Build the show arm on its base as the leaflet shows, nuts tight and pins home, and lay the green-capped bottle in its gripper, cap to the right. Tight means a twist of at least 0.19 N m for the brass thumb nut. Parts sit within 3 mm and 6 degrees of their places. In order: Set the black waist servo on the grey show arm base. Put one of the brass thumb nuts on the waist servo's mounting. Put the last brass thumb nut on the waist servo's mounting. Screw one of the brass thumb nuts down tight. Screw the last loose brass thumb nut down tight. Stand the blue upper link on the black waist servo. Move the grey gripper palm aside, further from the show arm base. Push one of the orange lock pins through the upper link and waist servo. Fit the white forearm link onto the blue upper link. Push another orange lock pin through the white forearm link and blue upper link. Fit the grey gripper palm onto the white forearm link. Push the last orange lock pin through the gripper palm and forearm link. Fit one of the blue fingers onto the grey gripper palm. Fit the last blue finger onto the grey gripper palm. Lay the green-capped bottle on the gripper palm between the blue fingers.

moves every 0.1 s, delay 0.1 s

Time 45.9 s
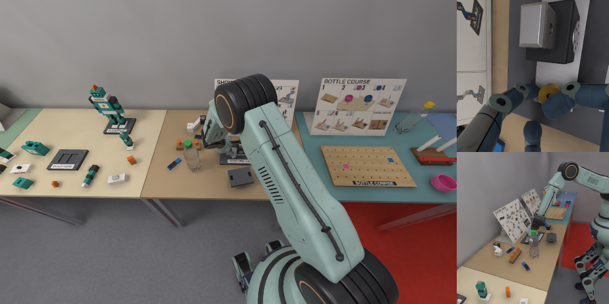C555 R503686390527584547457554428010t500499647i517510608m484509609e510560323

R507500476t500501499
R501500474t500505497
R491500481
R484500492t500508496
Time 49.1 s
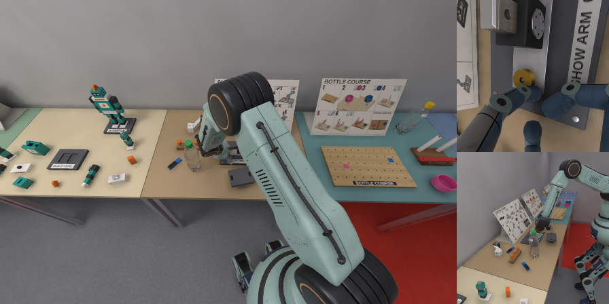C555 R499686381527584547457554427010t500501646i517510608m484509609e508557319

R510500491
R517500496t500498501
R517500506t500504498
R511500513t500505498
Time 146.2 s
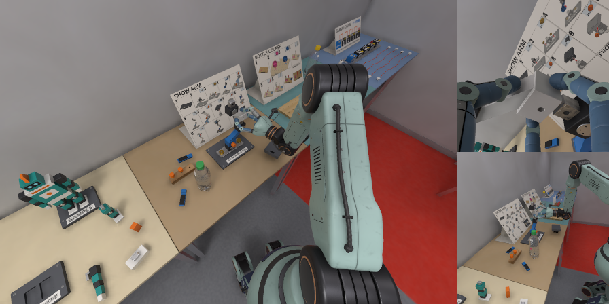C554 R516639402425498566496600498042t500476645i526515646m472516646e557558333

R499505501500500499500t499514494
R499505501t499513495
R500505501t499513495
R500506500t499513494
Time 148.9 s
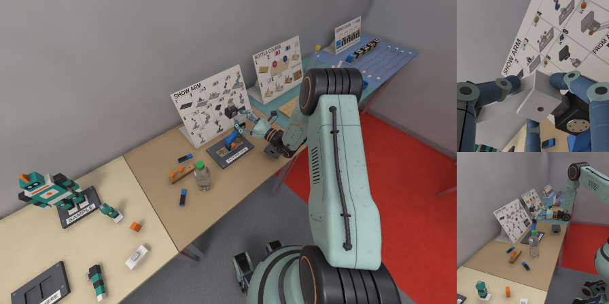C554 R516643402426499567496600498042t500475645i526515646m472516646e557561334

R500505500t499512495
R500504501t499512495i462490479
R500504501t499512495m540487477
R500505500t499512495i461490478
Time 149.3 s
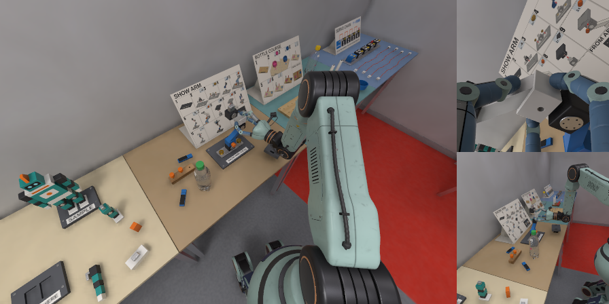C554 R516646402426499567496600498042t500475645i526515646m472516646e557563335

R501505500t499512495
R501505501t499512495
R500505501t499512495
R500505501t499512495
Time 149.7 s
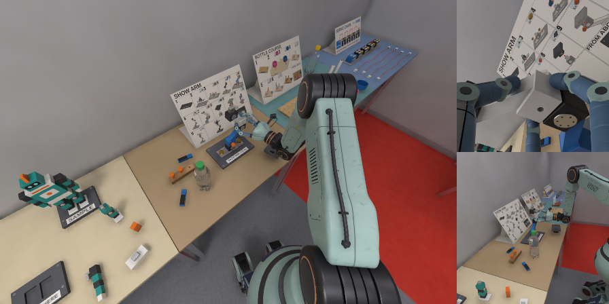C554 R517648402426499567496600498042t500475645i526515646m472517646e557565336

R501505501t499512495
R501506501t499512495
R500499500t499513495i462490479m541488477
Rt499514495
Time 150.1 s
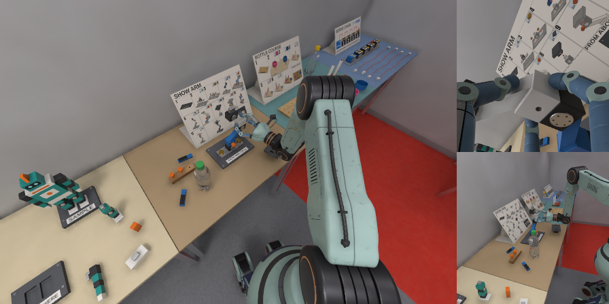C554 R517649402426498567496600498042t500474645i525514646m472515646e557567337

Rt499513495
Rt499512495
R500500501t499512495
Rt499512495m541488477
Rt499506498i480492492m522491492
Rt500501500i499500500m501500500
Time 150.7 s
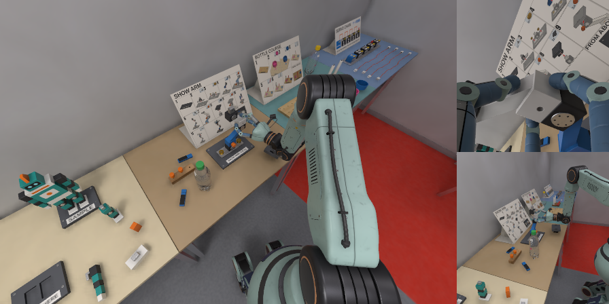C554 R517648402426499567496600498042t500475645i526515646m472516646e557566336

Rt500498500i502501500m499501500
Rt500496500i503503500m498502500
Rt500487500i509506500m493505500
Rt500486500i509506500m491506500
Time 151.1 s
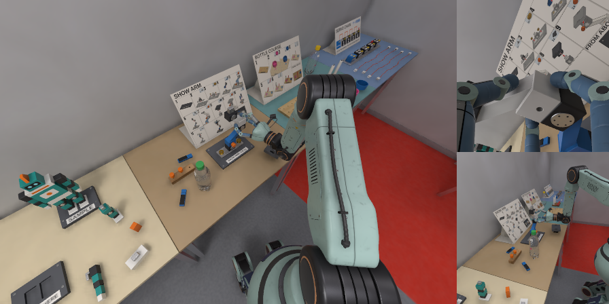C554 R517648402426499567496600498047t500472646i528515646m469517646e557566336

Rt500490500i506504500m493505500
Ri502501500m500501500
Rt500499501m502499500
hold
R503497498
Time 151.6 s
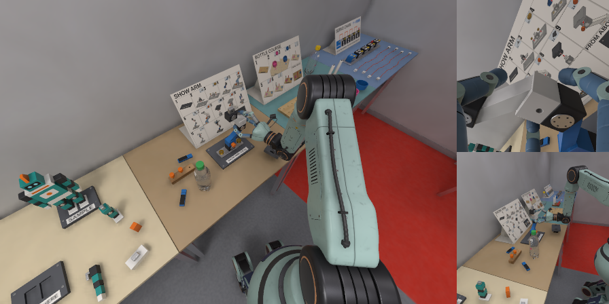C554 R517648402426499567496600498068t500459646i536521646m462522646e557566336

R507492494
R509488491
R509487491
R506491494
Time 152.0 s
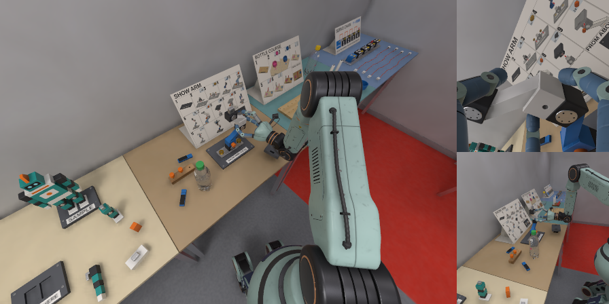C554 R519645400426499567496600498067t500459647i536521646m463521646e558563335

R503496498
hold
hold
R504489494t500506500i495497500m505497500
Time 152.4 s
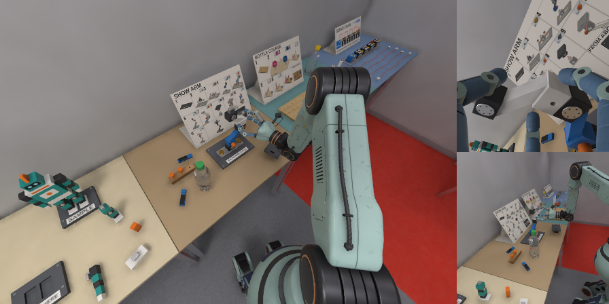C554 R521643398426499567496600498067t500459647i536521646m463521646e560560334

R507476486501500500500t500503500i497498500m503498500
R505465479t500512497i485491496m515491496
R501460474t500505500i496498500m504497500
R498458471t500504501i497499501m503498501
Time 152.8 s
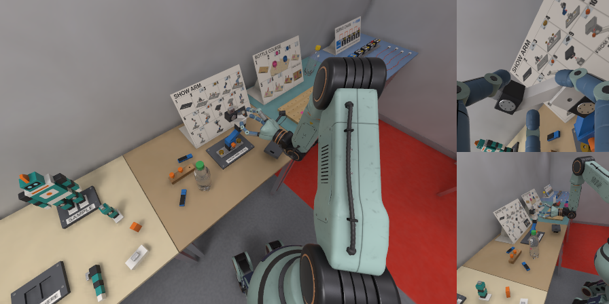C554 R523634393426498567496600498054t500465646i530517645m469518646e561551329

R497458468t500501500i498499500m502499500
R495460465t500513496i483490494m517490494
R494463463t500504499i496498499m505498499
R492466461500498501500t500509498i491495497m510494497
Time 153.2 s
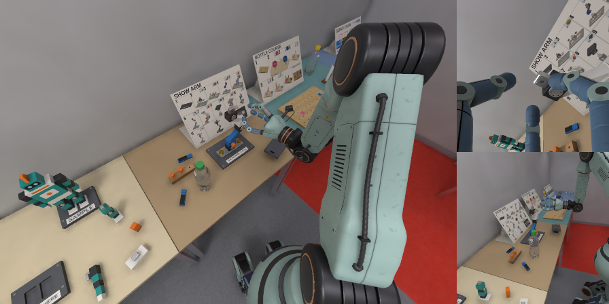C554 R522616379426499568496600498037t500472645i522513644m477513645e559533316

R488470460498496501500t500494503i509505504m492505504
R478479463495491502500
R467489467491485504500t500493502
R460499471487480504500
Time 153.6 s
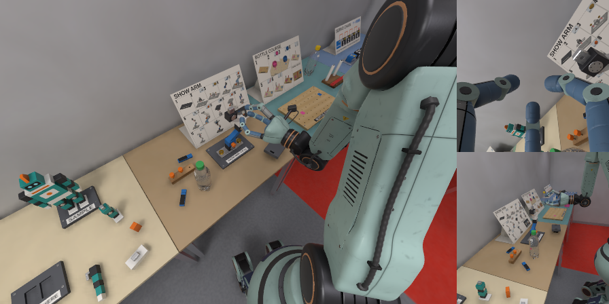C554 R518604364424499565496600496033t500474646i521512645m480512645e556520301

R458505473484477503500
R459508471483476501500
R462509468482476499500
R464511465482475496500
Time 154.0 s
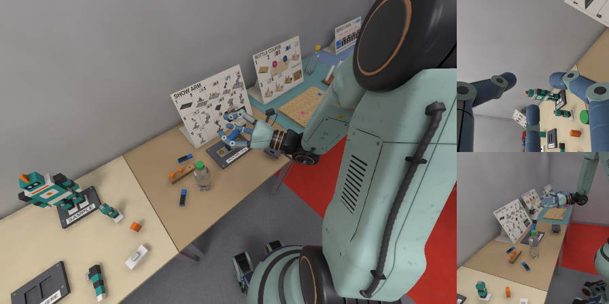C554 R498605348407507536496596471044t500470647i526515647m474515647e551519298

R468512463482475493500
R472513462481476490500
R477514462482477488500
R482516462484477484500
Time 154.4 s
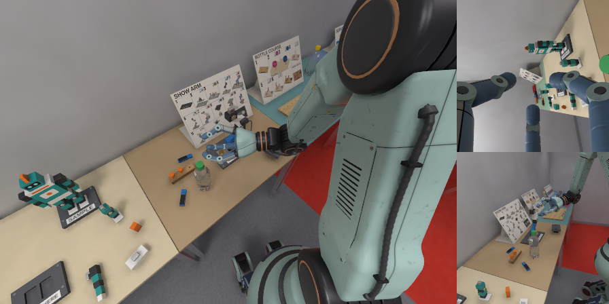C554 R484610332402521498519584449044t500470647i526515647m474515647e546518297

R487517464485478481500
R492518467487480479500
R496518471490481477500
R500518476494483474500
